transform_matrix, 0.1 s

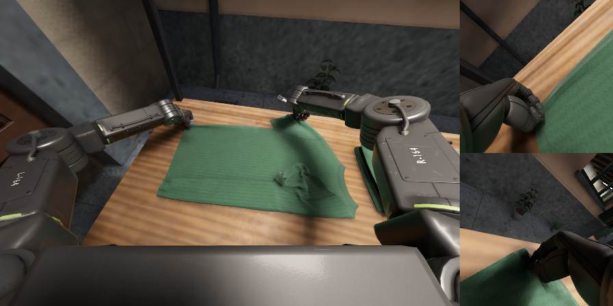R 684 -324 832, 2 -3 -100, 67 -74 4, 0, tips 14 39 101, 18 49 105, 4 47 104, -10 44 102, -23 46 91. L 632 187 832, 4 0 -100, -99 13 -4, 0, tips 14 -36 102, 17 -50 105, 4 -49 104, -10 -45 102, -23 -47 92. Base. Head 0 56. Camera 124 0 1362, 56 0 -83, 0 -100 0
right matrix: 0.738 0.674 0.024 0.684 0.674 -0.738 -0.028 -0.324 -0.001 0.037 -0.999 0.832; gripper: 0.000; thumb: 0.014 0.039 0.101; index: 0.018 0.049 0.105; middle: 0.004 0.047 0.104; ring: -0.010 0.044 0.102; little: -0.023 0.046 0.091
left matrix: -0.135 -0.990 0.043 0.632 -0.991 0.135 -0.003 0.187 -0.003 -0.043 -0.999 0.832; gripper: 0.000; thumb: 0.014 -0.036 0.102; index: 0.017 -0.050 0.105; middle: 0.004 -0.049 0.104; ring: -0.010 -0.045 0.102; little: -0.023 -0.047 0.092
base: 0.000 0.000 0.000
head: -0.001 0.978

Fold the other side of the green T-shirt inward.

right matrix: 0.737 0.676 0.020 0.683 0.676 -0.736 -0.026 -0.323 -0.003 0.033 -0.999 0.831; thumb: 0.014 0.047 0.098; index: 0.018 0.039 0.102; middle: 0.004 0.044 0.103; ring: -0.010 0.043 0.102; little: -0.023 0.045 0.091
left matrix: -0.135 -0.990 0.039 0.632 -0.991 0.135 -0.002 0.187 -0.003 -0.039 -0.999 0.829; thumb: 0.014 -0.045 0.098; index: 0.017 -0.041 0.102; middle: 0.004 -0.046 0.103; little: -0.023 -0.048 0.092
